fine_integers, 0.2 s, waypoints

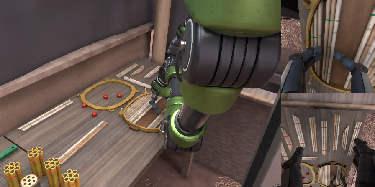R 362 -639 162, 0 0 -100, -100 0 0, 126, tips 0 -75 146, 12 74 147, -12 74 147. L 314 -271 26, -19 0 -98, 98 -10 -19, 33, tips 0 26 145, 12 -24 146, -12 -24 147. Base. Camera 52 601 675, 34 -78 -53, -90 -43 5
36168,-63900,16201,-22169,22243,27,12610,0,-7485,14559,1151,7363,14674,-1151,7363,14674,31417,-27120,2577,-22296,-20156,2150,3258,0,2574,14527,1151,-2385,14623,-1152,-2403,14665,0,0,0

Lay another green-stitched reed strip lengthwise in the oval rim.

36168,-63893,16200,-22169,22242,28,12610,0,-7483,14560,1151,7360,14675,-1152,7360,14675,31391,-27104,2518,-22294,-20159,2152,3626,0,2733,14529,1151,-2558,14623,-1151,-2645,14664,8,9,1
